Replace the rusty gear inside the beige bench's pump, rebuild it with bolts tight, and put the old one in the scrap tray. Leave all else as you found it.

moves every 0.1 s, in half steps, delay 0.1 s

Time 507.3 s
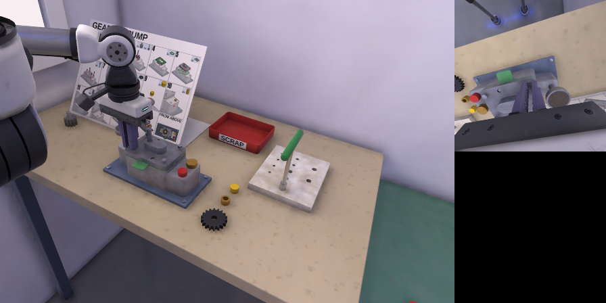C535 R451606401500600500410500544009e367540369

R501496497500390500500
R502498499500388500500
R502498499500388500500e501500502
R502498499500388500500
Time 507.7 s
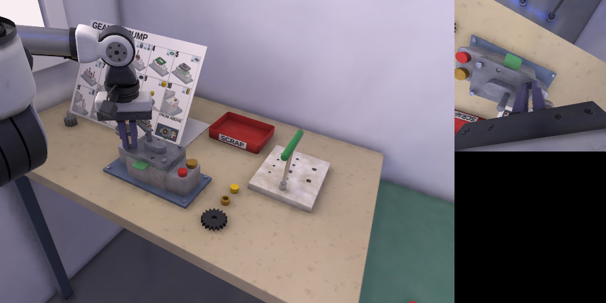C535 R451606401500600500404500472009e367539369

R503498498500388500500
R503498498499388498500
R503498498499388498500
R504498500500388500500e498502501
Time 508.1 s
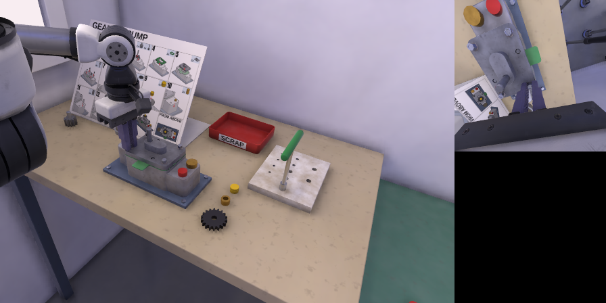C535 R451606401499600500444499417009e367539369

R504498500502388499500
R503498501502386499500
R504498502501386497500
R504498502501388497500
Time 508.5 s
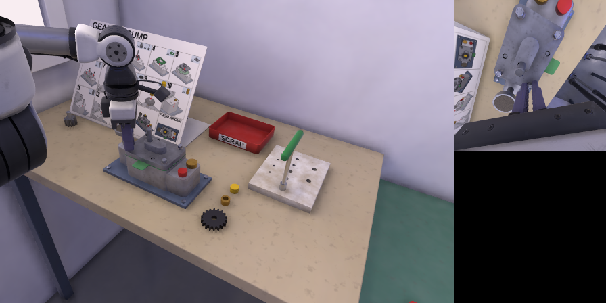C535 R451606400500600500530500405009e367539369

R504498502502388499500
R504498502502388499500
R504498502502388499500e500502500
R504498502502388499500
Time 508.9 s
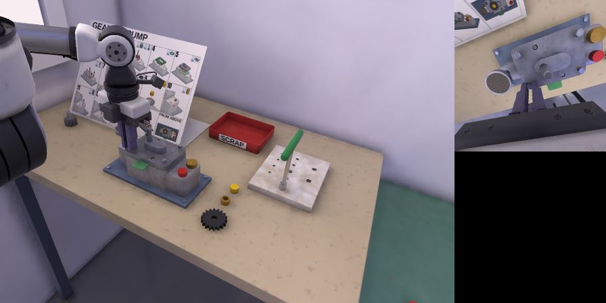C535 R451606400500600500589500454009e367537368

R502498503502386499500
R500500504502386499500
R500500504500388500500
R500500504500388500500e501498502
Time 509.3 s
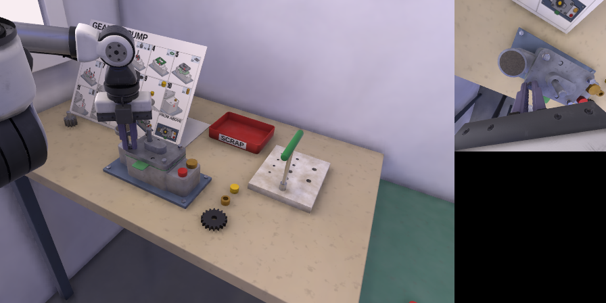C535 R451606400500600500595500531009e367537368

R500498504501388502500
R500498504503388501500
R500498504503402501500
R500498504500422500500
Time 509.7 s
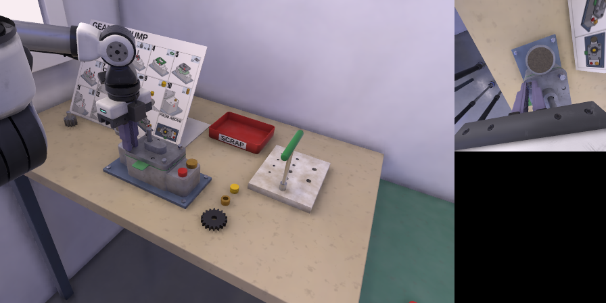C535 R451606400500600500545500589009e367536369

R500498504500454500500
hold
hold
hold
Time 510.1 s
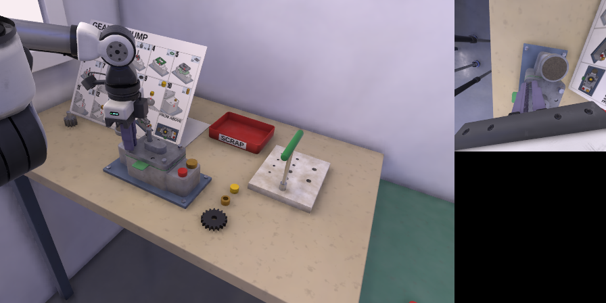C535 R451606400500600500509500600009e368535369

R500500500500500500500
hold
hold
hold
R500500500500500500508
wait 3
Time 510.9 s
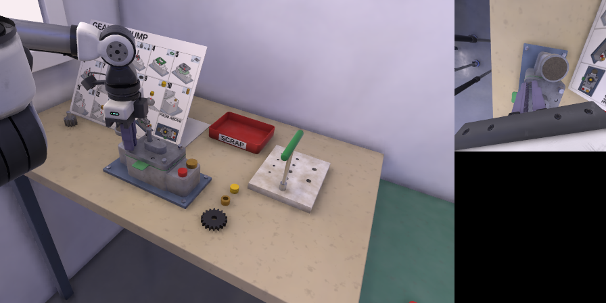C535 R451606400500600500509500600009e368535369

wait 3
R498500501
R498502501503510501500
R498502501503532501500
R500500500500560500500
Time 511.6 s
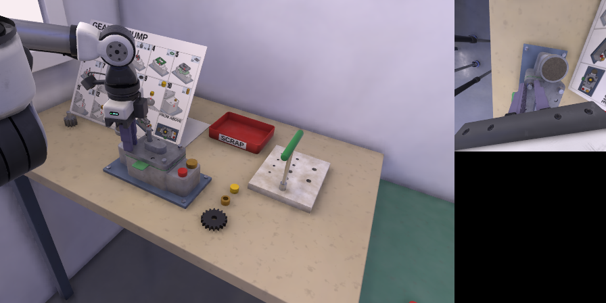C535 R451606401500600500511500599017e367535369

R500500500500586500500
R501502502500604500500
R500500500500612500500
R500498500500614500500e500510500
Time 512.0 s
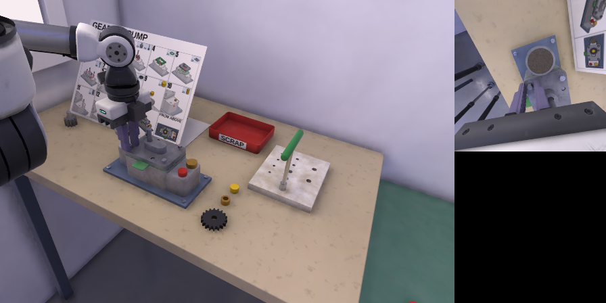C535 R451606401500600501561499579017e367535369

R500498500500612500500
R500500500500612500500
R500500500500612500500
R500500500500612500500
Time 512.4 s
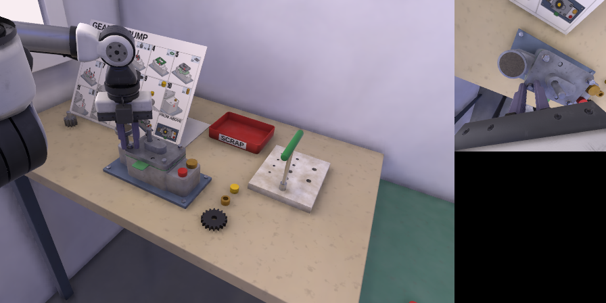C535 R451606401500600500599500512017e367536369

R501500502500612500500
R501500502500614500500
R500500500500614500500e497510499
R499500498500612500500
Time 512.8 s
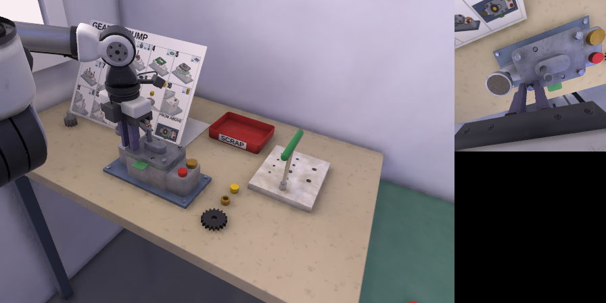C535 R451606401500600500578500437017e367537369

R498500501500612500500
R498502501500612500500
R500502500500612500500
R502500499500612500500
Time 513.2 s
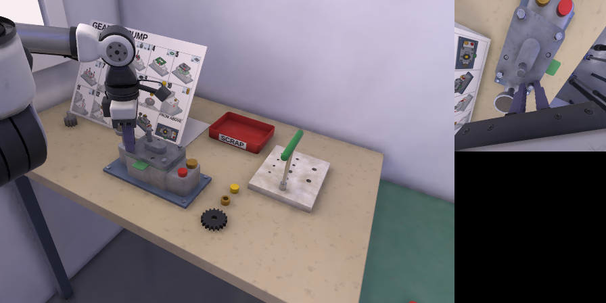C535 R451606401500600500510500401017e367538369

R502500499500614500500
R499500498500614500500e499508498
R499500498500612500500
R500500500500612500500
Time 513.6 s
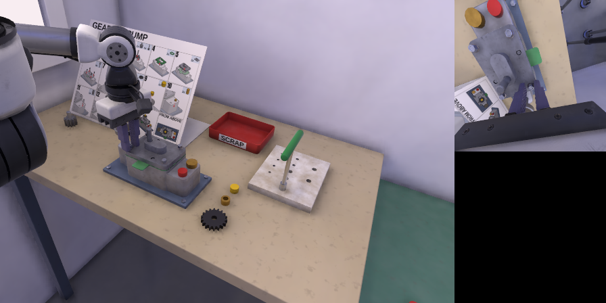C535 R451606401500600500436500423017e367538369

R500500500500612500500
R500500500500612500500
R500500500500612500500
R500500500500608500500
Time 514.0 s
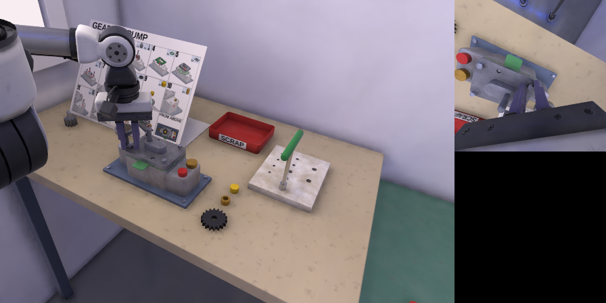C535 R451606401500600500400500491017e367539368

R500500500500592500500
R501500502501568502500
R501500502501538502500
R500500500
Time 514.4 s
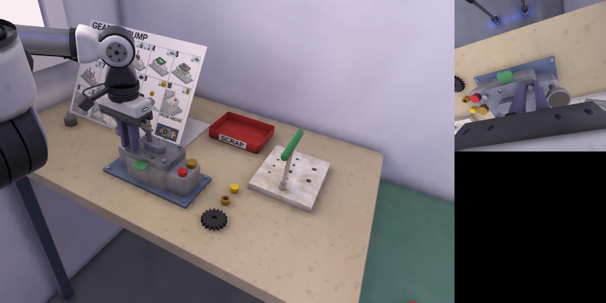C535 R451606401500600500415500553017e367539369

hold
hold
R500500500500500500491
hold
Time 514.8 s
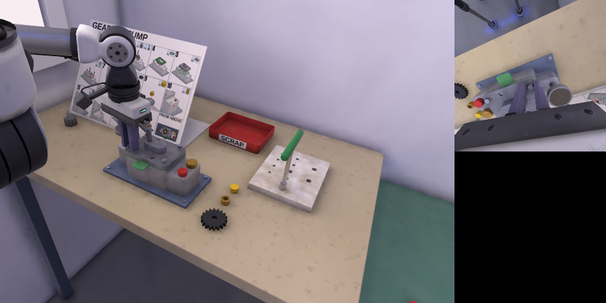C535 R451606401499600500419499558017e367539369

hold
hold
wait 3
R500500500
R499498498500492500500
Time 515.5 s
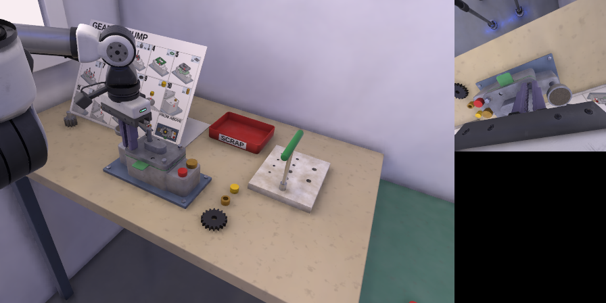C535 R451606401499600501419499558009e367539369

R499498498500468500500
R499496498500440500500e500504500
R498496501499412498500
R500496500499396498500
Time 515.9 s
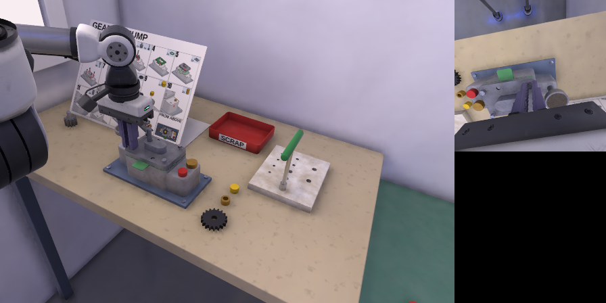C535 R451606401499600500406499533009e367539369

R500496500500388500500
R499498498500388500500
R500498500500388500500
R502498499500386500500e501500502
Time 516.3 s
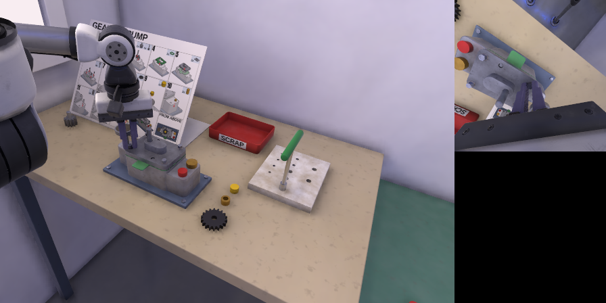C535 R451606401500600500406500466009e367538368

R502498499500386500500
R502498499500388500500
R503498501500388500500
R503498501500388500500
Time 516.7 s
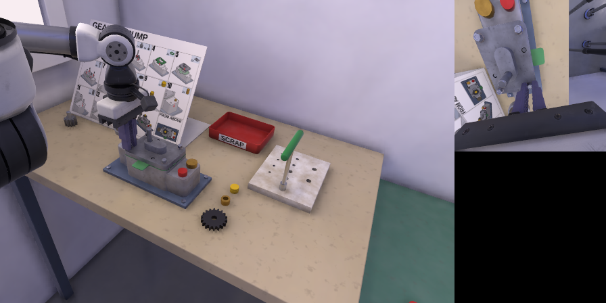C535 R451606401499600500458499409009e367537369

R503500501501388497500e499502498
R503500501502388499500
R506500501502386499500
R506500501502386499500
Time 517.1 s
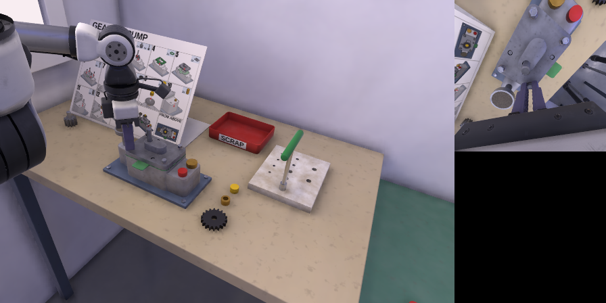C535 R451606400500600499544500410009e367537369

R506500501502388499500
R504500502502388499500
R504500502502388499500
R502500503502388499500e499502498
